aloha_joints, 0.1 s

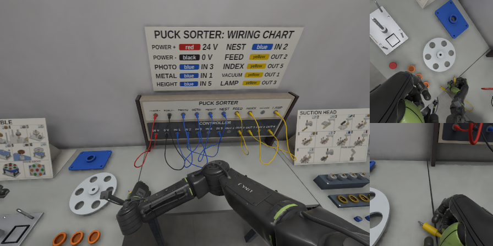R joints 58 1 -101 91 10 -89 148, 448 119 -3, 32 43 -85, 81 -59 0, 14, tips 17 26 107, 17 67 108, 6 43 75, -10 41 66, -21 40 59. L joints 62 90 -37 117 118 -89 106, 348 297 328, -5 -87 -49, -37 -44 82, 14, tips 17 -26 107, 17 -67 107, 6 -44 74, -10 -40 66, -21 -39 60. Torso joints 475. Base. Head -17 36. Camera 106 -23 610, 77 -24 -59, -29 -96 0
[1.086, 1.571, -0.647, 2.041, 2.067, -1.559, 1.844, 0.14, 0.017, -0.026, 0.107, 0.017, -0.067, 0.107, 0.006, -0.044, 0.074, -0.010, -0.040, 0.066, -0.021, -0.039, 0.060, 1.010, 0.012, -1.757, 1.587, 0.177, -1.554, 2.575, 0.15, 0.017, 0.026, 0.107, 0.017, 0.067, 0.108, 0.006, 0.043, 0.075, -0.010, 0.041, 0.066, -0.021, 0.040, 0.059, 0.475, 0.000, 0.000, 0.000, -0.297, 0.627]

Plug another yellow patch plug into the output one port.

[1.085, 1.570, -0.647, 2.040, 2.067, -1.559, 1.843, 0.14, 0.017, -0.027, 0.107, 0.017, -0.067, 0.107, 0.006, -0.044, 0.075, -0.010, -0.040, 0.066, -0.021, -0.039, 0.060, 1.008, 0.012, -1.759, 1.585, 0.176, -1.554, 2.575, 0.08, 0.017, 0.031, 0.107, 0.017, 0.062, 0.108, 0.006, 0.043, 0.075, -0.010, 0.041, 0.066, -0.022, 0.040, 0.059, 0.475, 0.000, 0.000, 0.000, -0.297, 0.627]
